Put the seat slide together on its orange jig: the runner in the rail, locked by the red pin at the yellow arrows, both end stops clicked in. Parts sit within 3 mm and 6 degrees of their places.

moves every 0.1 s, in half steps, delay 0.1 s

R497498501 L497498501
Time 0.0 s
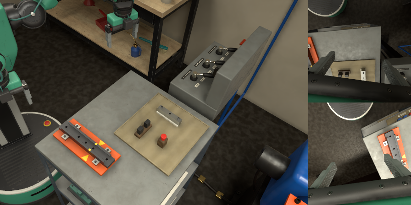C551 R404687384500600500580500560110e344671325 L486680473500600500580500560110e447619557

R491498495e491490495 L504504495
R480498486e470474483 L516514487500498500492
R462496471e441454470 L531528473500494500500
R446494457e412434461 L547544460500492500493
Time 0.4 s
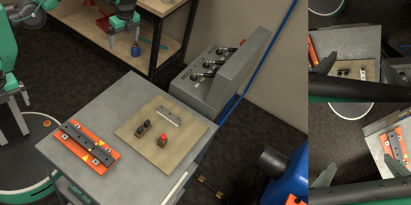C551 R401687382500600500580500560110e341669324 L489683471500600500579500561102e449620556

R439496452e404432467 L558556453501492498500
R441498457e407440474 L560562452499492497494
R454498468e427454484 L560562454498492499500
R468498482e451470493 L561562456498492499494
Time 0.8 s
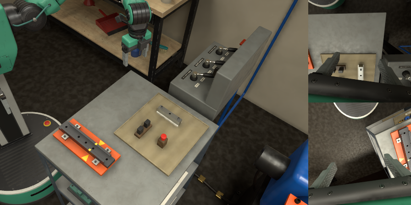C551 R389687372500600500580500560110e321655316 L502695460499600500575500566089e463626546

R482498491e475488497 L563562455499490497500e551522438
L564558453499490497494e544500427
L564554453499492497500
R496500501 L563560455499492497494
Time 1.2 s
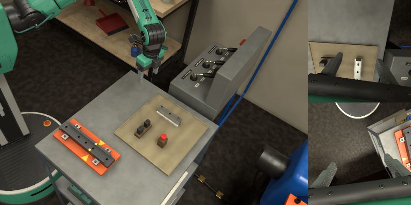C551 R387686371500600500580500560110e314651315 L517709451499600500570500571077e475631533

L561560454499492497500
L561558450498492499495
L557552450498492499500
L551546455499492497500
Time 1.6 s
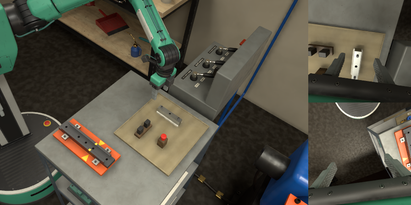C551 R387686371500600500580500560110e314651315 L531723441499600500566500575066e483631515

L538534465499494497500
L523520477
L509508486499498497500
L500502494499498497503
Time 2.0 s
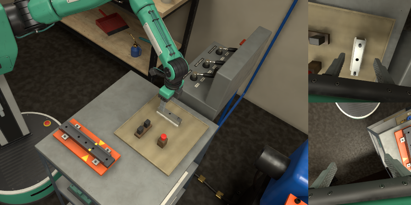C551 R387686370500600500580500560110e314651315 L539730434500600500563500578066e487634501

L496496499498500499500
L497496501498500499495
L497496501500500500500
hold
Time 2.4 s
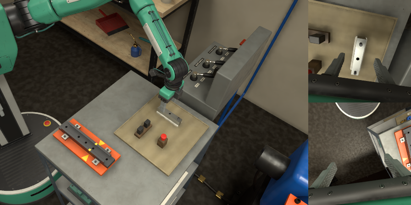C551 R386686371500600500580500560110e314651315 L539730434500600499562500578064e487635501

hold
R496500501 L498498499
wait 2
R494498500
R493498502
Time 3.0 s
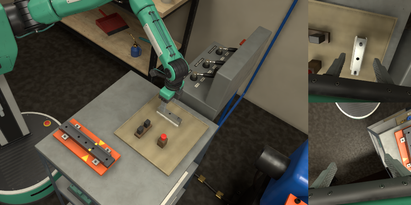C551 R386687371500600500580500560110e314651315 L539731434500600500562500578064e487635500

hold
hold
hold
L496512501500500500487
L494528500500500500480
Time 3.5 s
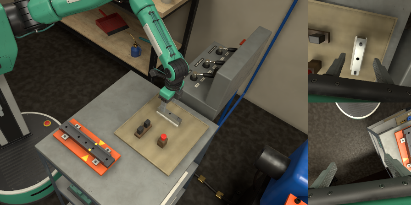C551 R386687371500600500580500560110e314651315 L539731434500600500562500578064e487635500

L496544501
L498550499
L497542501
L498526499
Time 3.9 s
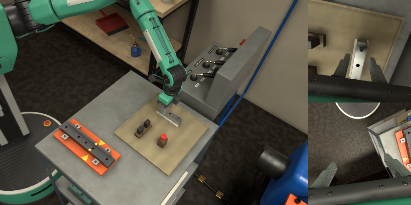C551 R386687371500600500580500560110e314651315 L539740433500600500562500578044e489638498

R496498501 L498510499
L496500501
hold
L497496501500500500460
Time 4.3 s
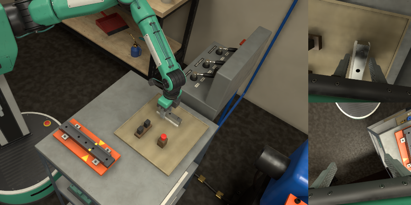C551 R386687371500600500580500560110e314651315 L539744433500600500562500578044e489640496

L497496501500500500460
L497498501501500498462
hold
hold
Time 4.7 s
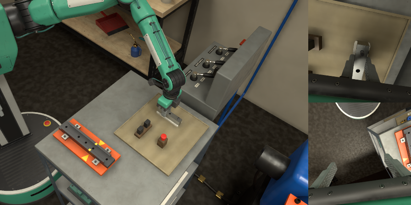C551 R386686371500600500580500560110e314651315 L539744433500600500562500578023e489640496

L497498501498500499500
hold
hold
L498488499
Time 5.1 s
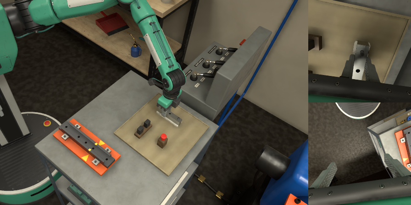C551 R386687371500600500580500560110e314651315 L539744433500600500562500578023e489640497

L496474499
L497446497
L492424493e490466503
L477412475
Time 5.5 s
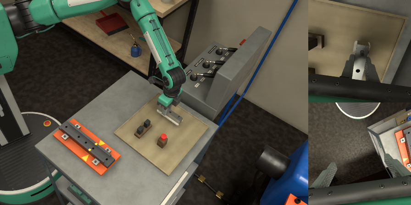C551 R386687371500600500580500560110e314651315 L539739433500600500563500578023e489638498

L460418453500498500500
L443446434500494500500
L433474420500494500500
L433490416500494500500
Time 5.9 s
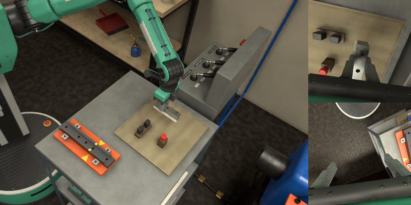C551 R386686371500600500580500560110e314651315 L531724424500600500561500579023e486629496

L435496416500494500500
L434496418498496499500
L434496418498496499500
L435492416499494497500e491498426
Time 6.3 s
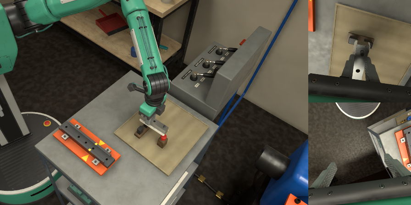C551 R386687370500600500580500560110e314651315 L518724405500600500557500582023e484625481

L433492416501494498500e492508429
L434494414500494500500e494518434
L434496414498494499500e493522431
L435496415498494499500e493528431
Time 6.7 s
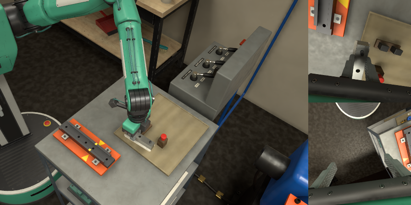C551 R386687370500600500580500560110e314650315 L504723386500600501554499584023e482625466

L437502417498496499500e504554442
L453512442e511560464
L480510478498498499500
hold
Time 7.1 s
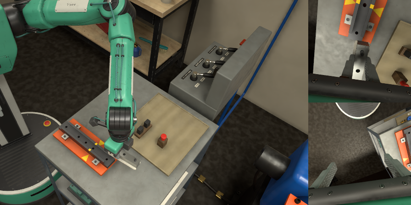C551 R386687370500600500580500560110e314650315 L491725369501600501551499586023e483634455

hold
L497494503
hold
hold
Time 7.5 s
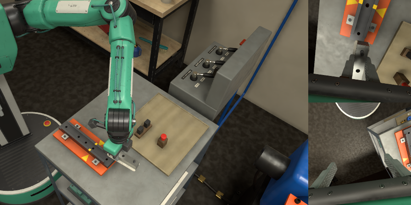C551 R386686371500600500580500560110e314650315 L491726369500600500550500586023e483635455

hold
L497494503498500499500
L495492502
hold
